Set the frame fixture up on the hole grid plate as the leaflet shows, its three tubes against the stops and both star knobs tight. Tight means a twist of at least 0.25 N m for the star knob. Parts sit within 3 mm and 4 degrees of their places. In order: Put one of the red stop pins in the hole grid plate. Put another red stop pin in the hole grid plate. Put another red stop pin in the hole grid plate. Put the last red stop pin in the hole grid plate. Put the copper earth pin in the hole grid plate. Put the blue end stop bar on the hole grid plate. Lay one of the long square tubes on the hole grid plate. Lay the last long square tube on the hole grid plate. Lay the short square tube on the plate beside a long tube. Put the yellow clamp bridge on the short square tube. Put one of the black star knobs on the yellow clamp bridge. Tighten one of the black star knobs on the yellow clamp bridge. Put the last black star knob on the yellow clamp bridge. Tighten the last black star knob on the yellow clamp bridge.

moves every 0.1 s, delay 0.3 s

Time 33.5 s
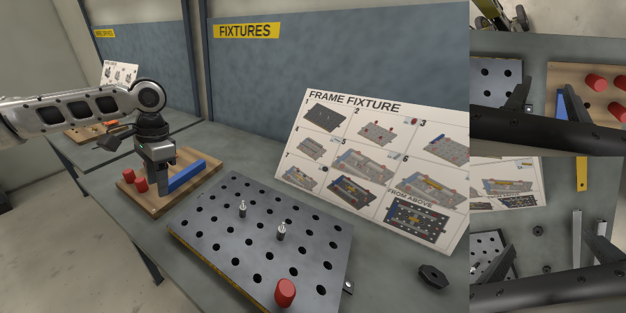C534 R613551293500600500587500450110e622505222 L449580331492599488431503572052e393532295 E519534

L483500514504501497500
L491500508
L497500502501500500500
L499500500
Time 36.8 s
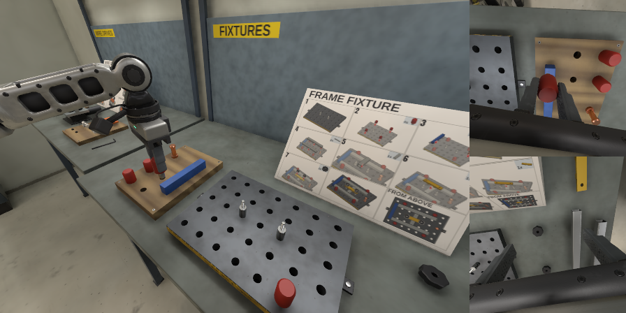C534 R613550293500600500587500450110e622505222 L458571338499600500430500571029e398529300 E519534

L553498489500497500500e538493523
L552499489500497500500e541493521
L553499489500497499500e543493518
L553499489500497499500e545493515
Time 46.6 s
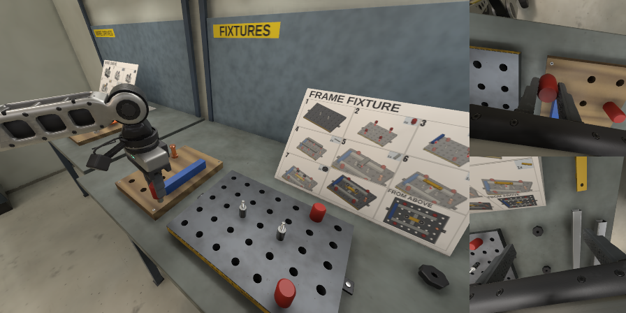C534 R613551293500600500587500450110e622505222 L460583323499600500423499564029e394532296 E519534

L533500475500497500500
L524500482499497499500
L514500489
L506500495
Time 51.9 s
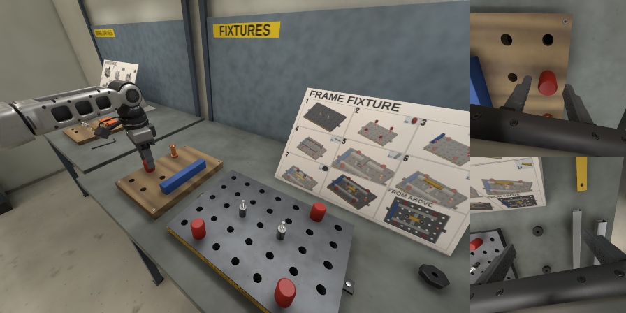C534 R613550293500600500587500450110e622505222 L430591365500600500433500575052e398534301 E519534

hold
L500500500500500500465
hold
hold
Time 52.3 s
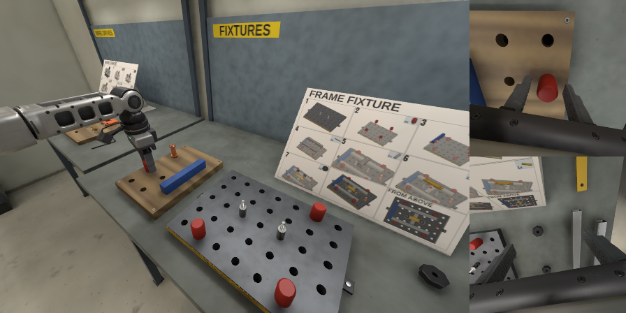C534 R613550293500600500587500450110e622505222 L430592365500600500433500575052e398535301 E519534

hold
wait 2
L500492500
L501482500
L504470499
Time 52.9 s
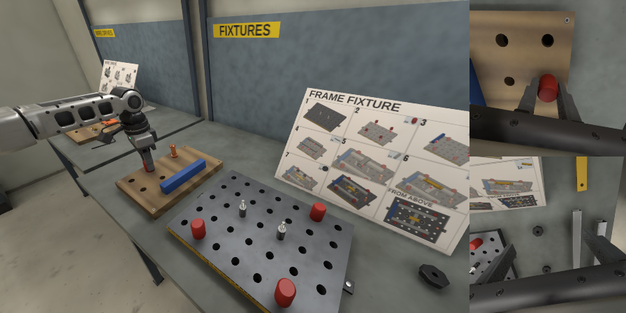C534 R613550293500600500587500450110e622505222 L430592365500600500433500575029e398535301 E519534

L509462498500499500500e503485501
L524467495500498500500e508485506
L540478491500497501500
L551490489500496501500
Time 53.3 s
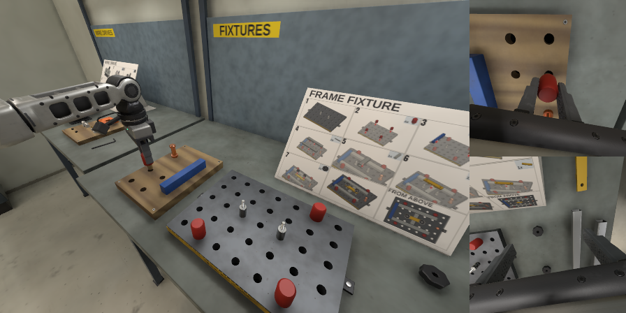C534 R613550293500600500587500450110e622505222 L432581365500600500433500574029e399531301 E519534

L554497488500496500500
L554501488500496499500
L553502488500495499500
L554501488500495500500e528495516
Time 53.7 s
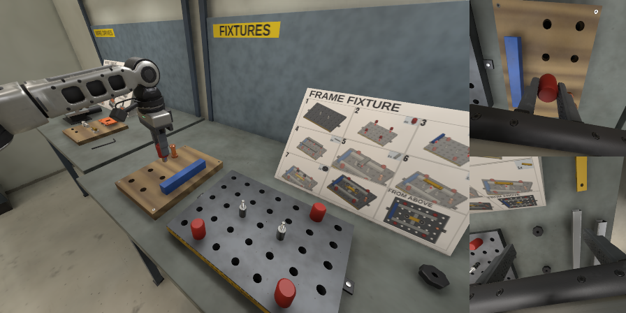C534 R613550293500600500587500450110e622505222 L452575361499600500429499570029e406529307 E519534

L554501488500496500500e530494515
L554500488500496499500e534495515
L553501488500496499500
L553501488500496500500
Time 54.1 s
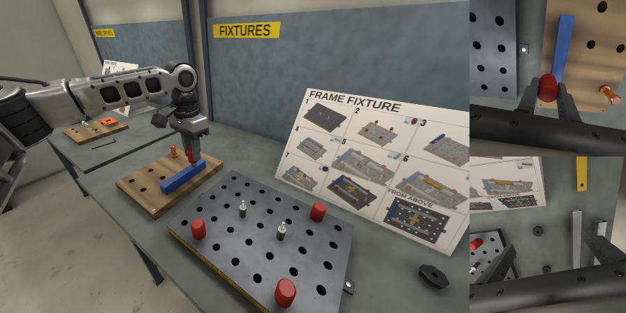C534 R613551293500600500587500450110e622505222 L476576356499600500424499565029e418527314 E519534

L553502488500496500500
L546507490500496500500
L536513492500497500500
L521515495e516504502
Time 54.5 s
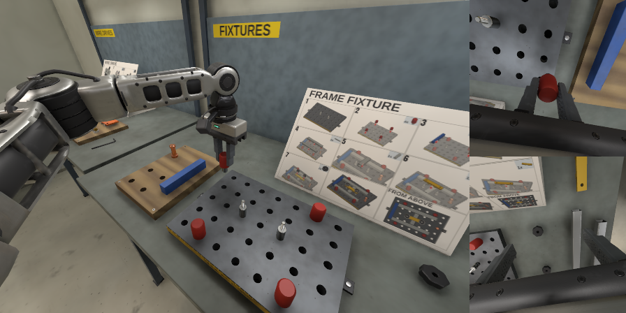C534 R613550293500600500587500450110e622505222 L499577351499600500420500560029e435527319 E519534

L509513498e507503501
L502507500e500502500
hold
hold
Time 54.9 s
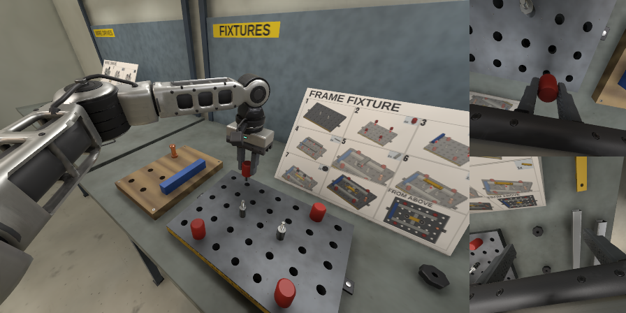C534 R613550293500600500587500450110e622505222 L510583348499600500419500558029e444529321 E519534

hold
L500502500
L500506500
L500508499
L500508499
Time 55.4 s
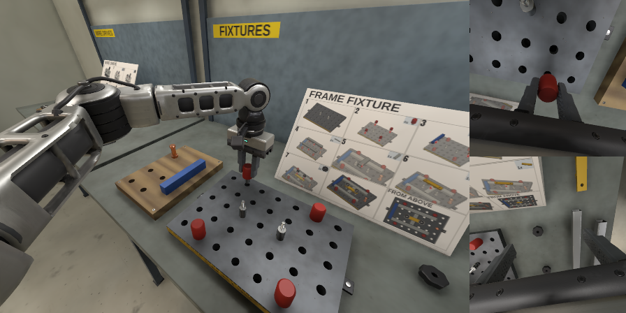C534 R613551293500600500587500450110e622505222 L510584348499600500419500558029e444529321 E519534

L500509500
L500511500
L500510500
L500507500
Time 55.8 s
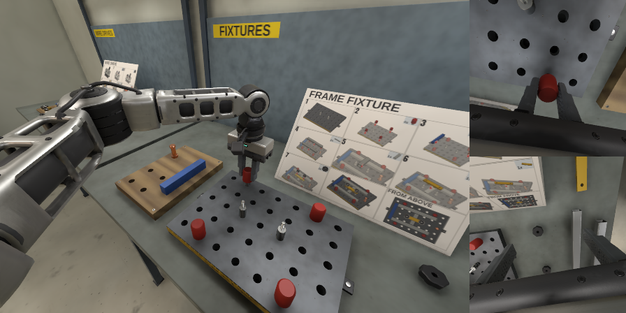C534 R613551293500600500587500450110e622505222 L510588348500600500419500558029e443531321 E519534

L500504500
hold
hold
L500501500500500500517
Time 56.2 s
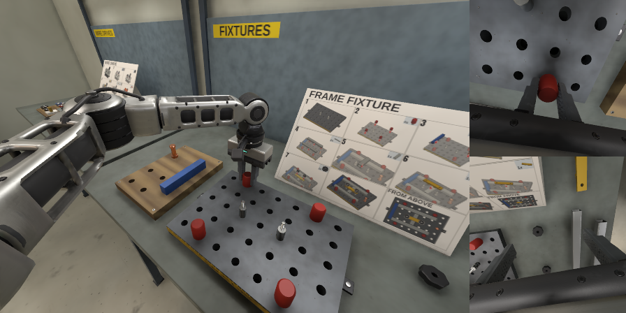C534 R613551293500600500587500450110e622505222 L510592348500600500419500558029e444533321 E519534

hold
hold
hold
L500498500
L500492500
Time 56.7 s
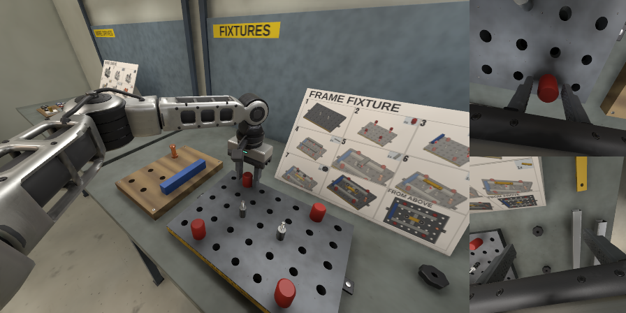C534 R613551293500600500587500450110e622505222 L510592348500600500419500558046e444533321 E519534

L498484501
L488478506500501500497
L477476513500502500500
L466483520500503500500e478490496
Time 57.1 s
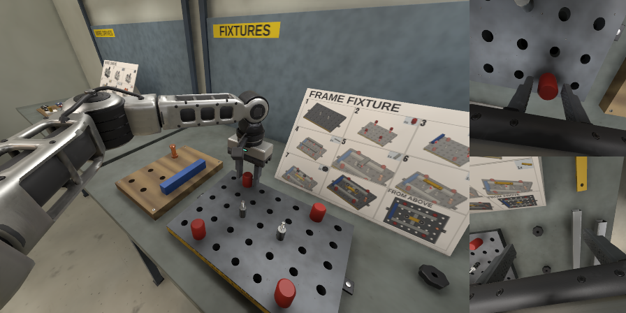C534 R613551293500600500587500450110e622505222 L510588348500600500419500558046e443532321 E519534

L457492525500504500500
L455496526500504500500
L455497526500504500500
L455497527500505500500
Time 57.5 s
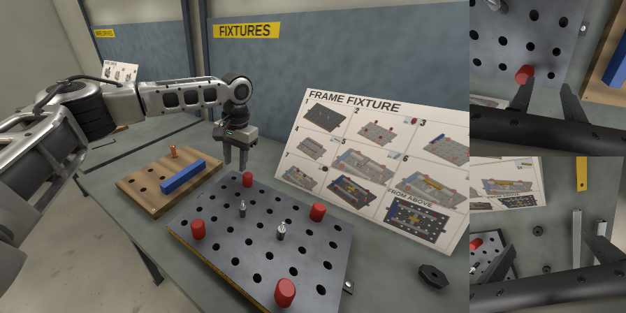C534 R613550293500600500587500450110e622505222 L496581356500600500421500562043e434528320 E519534

L454497527500505500500
L455497526500504500500e486498495
L455496526500504500500e490497496
L455496526500504500500e494499498
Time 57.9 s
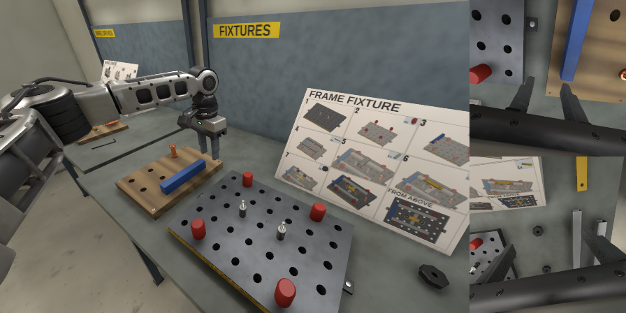C534 R613550293500600500587500450110e622505222 L476579368500600500426500567043e425529317 E519534

L456497526500504501500e498499498
L460497523501504501500
L467497519501504500500
L477498514
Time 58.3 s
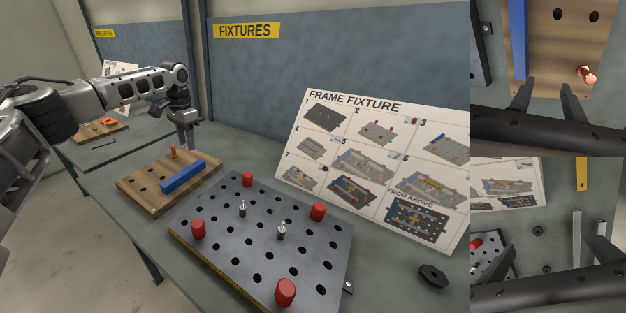C534 R613550293500600500587500450110e622505222 L456578379500600499430501572043e422529316 E519534

L486499509500501501500
L494499504
hold
hold
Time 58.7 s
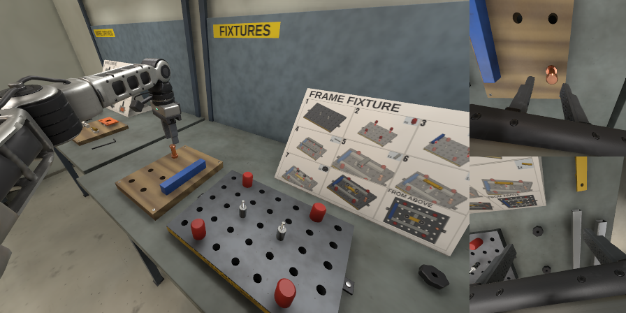C534 R613550293500600500587500450110e622505222 L445577385500600500433501574043e424529317 E519534

hold
L500506501
L500513501
L500521500
L500524500
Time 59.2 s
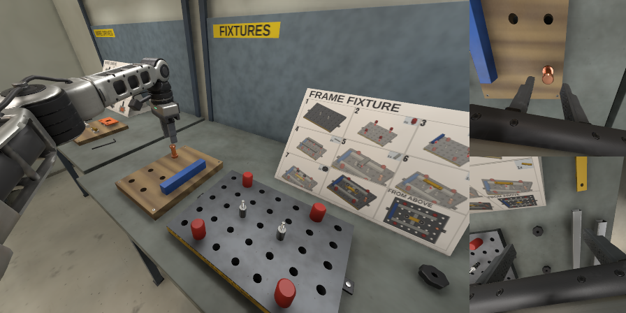C534 R613551293500600500587500450110e622505222 L445577385500600500433500574043e424529317 E519534

L500520500
L500513500
L500506500
hold
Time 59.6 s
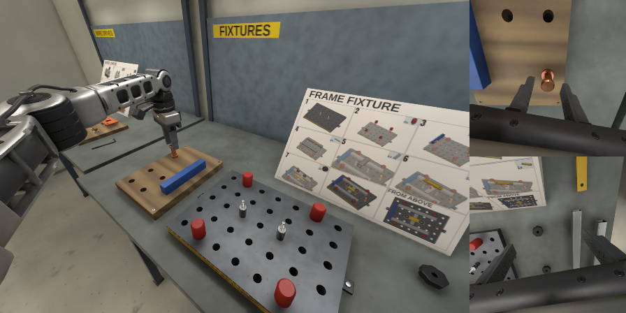C534 R613550293500600500587500450110e622505222 L445586386500600500433500574043e424533317 E519534

hold
L500500500500501500467
hold
hold
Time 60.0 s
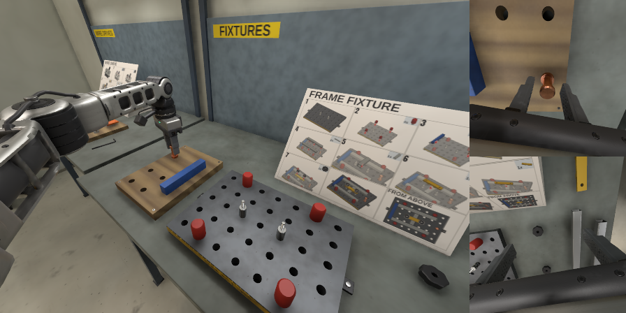C534 R613550293500600500587500450110e622505222 L445588386500600500433500574043e423534317 E519534

hold
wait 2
L500493499
L500484499
L502472499
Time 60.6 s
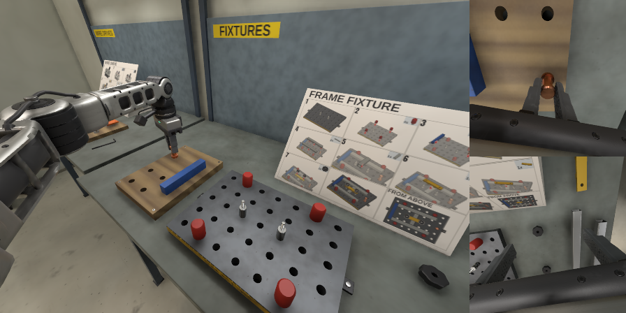C534 R613551293500600500587500450110e622505222 L445588386500600500434500575021e423534317 E519534

L506465496500499500500
L516465486e493482494
L526472475500498500500e487484492
L533483467500498500500
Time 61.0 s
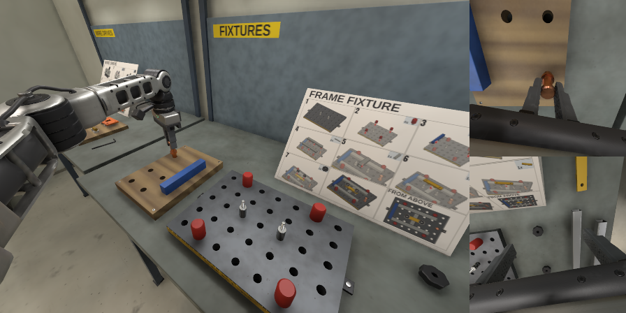C534 R613550293500600500587500450110e622505222 L445580385500600500433500575021e423530316 E519534

L537493465500498500500
L539497464499497499500
L540497463499497499500
L539497463499498500500e504495501
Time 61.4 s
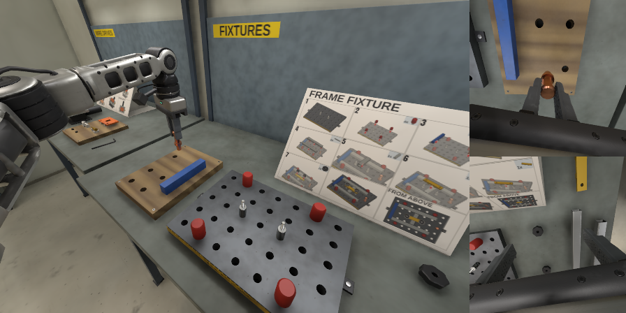C534 R613550293500600500587500450110e622505222 L457570374499600501432499573021e418525314 E519534

L539498463500498500500
L540498463500497499500
L539497464499497499500
L539497464499498500500
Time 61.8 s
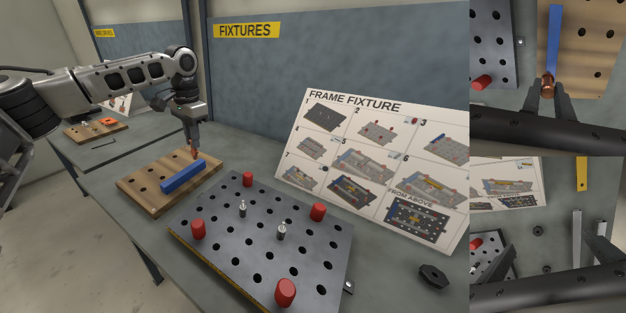C534 R613550293500600500587500450110e622505222 L474569358499600500429499570021e419524314 E519534

L539497463500498500500e521492506
L539497463500498500500e524491506
L539496464499497499500e527492506
L539497465499497499500e530493505
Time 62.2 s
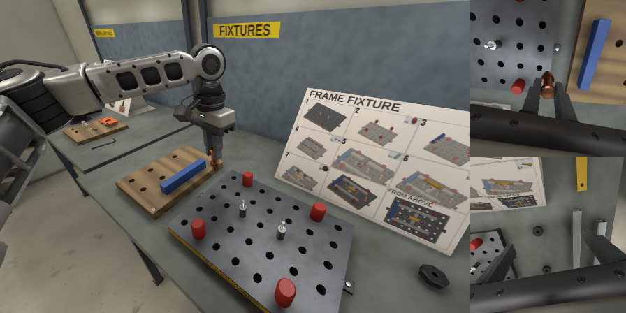C534 R613550293500600500587500450110e622505222 L492568342499600500426499567021e426522316 E519534

L539497464500498500500
L538497464500498500500
L538496464500498500500
L538497464500498500500
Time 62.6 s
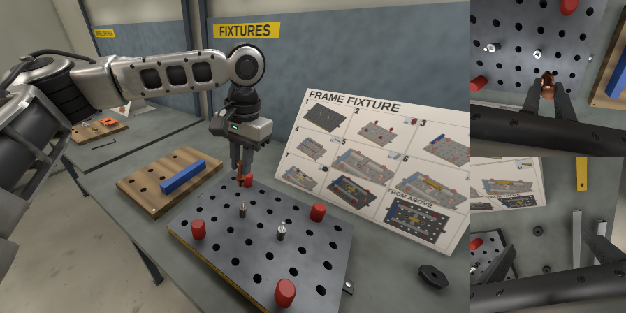C534 R613550293500600500587500450110e622505222 L509566327500600500423500564021e440519319 E519534

L539497464500497499500e539492496
L539497464500497499500e541491493
L538499465500498500500e542493490
L535508467500498500500e539499490
